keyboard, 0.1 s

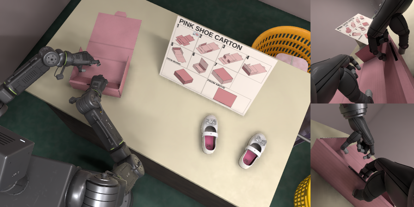R -244 1226 552, 4 97 25, 14 -26 96, 27, tips 13 16 104, 20 56 105, 5 56 105, -8 34 54, -18 33 49. L -281 1219 634, 27 96 7, -93 28 -23, 36, tips 13 -6 95, 13 -72 95, 5 -37 62, -8 -34 56, -18 -33 50. Base. Camera 1281, 0 93 36, 100 0 0

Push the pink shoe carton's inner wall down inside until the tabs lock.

R> x18 thumb 0 1 0 index 0 -1 -1 middle 0 -2 -2 L> a3 r12 w12 l1 x1
